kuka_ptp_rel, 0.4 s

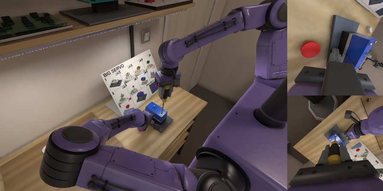R joints 158 4 49 105 1 -77 100, 380 9 1107, 0 0 -100, 38 93 0, 30. L joints 118 39 38 121 -49 -17 52, 418 46 889, 7 -63 -77, 8 -77 64, 0. Torso joints 751. Base. Camera 108 388 1523, 54 -49 -68, -67 -75 1

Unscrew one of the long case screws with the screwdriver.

R: PTP_REL {A1 -1.50, A2 1.45, A3 1.26, A4 0.10, A5 -2.25, A6 -0.60, A7 27.33}
R: GRIP(20.4)
L: GRIP(0.3)
